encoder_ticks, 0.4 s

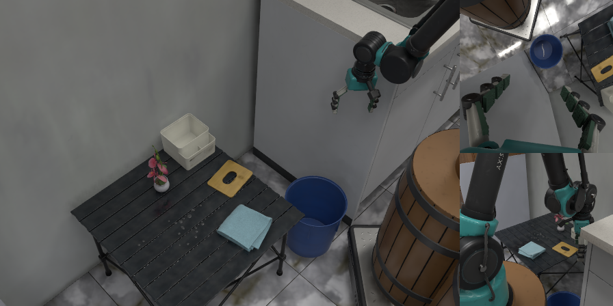R joints -52 26 159 -1 88 47, 491 310 715, 3 1 -100, -8 100 1, 105. Camera -718 691 1897, 65 1 -76, 1 -100 0
1459,2346,3854,2038,3052,2584,105

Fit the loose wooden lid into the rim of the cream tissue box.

1371,2462,3884,2015,2995,2529,92
